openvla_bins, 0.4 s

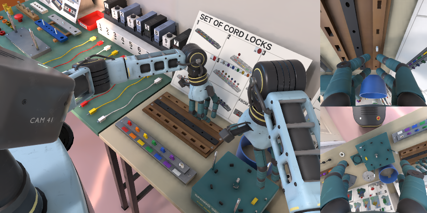R 197 108 637, 2 68 73, -40 -66 63, 112, tips 19 -66 131, 19 66 131, -19 66 131, -19 -66 131. L 156 31 979, 25 82 51, 71 -52 48, 12, tips 18 14 131, 19 -14 131, -19 -14 130, -19 14 131. Base. Camera 791, -2 -68 -73

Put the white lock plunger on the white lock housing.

128 128 128 128 128 128 255 128 128 128 128 128 128 128 128 128 128 128 128 128 128 129 128 128 128 26 128 128 128 128 128 128 128 128 128 128 128 128 128 128 128
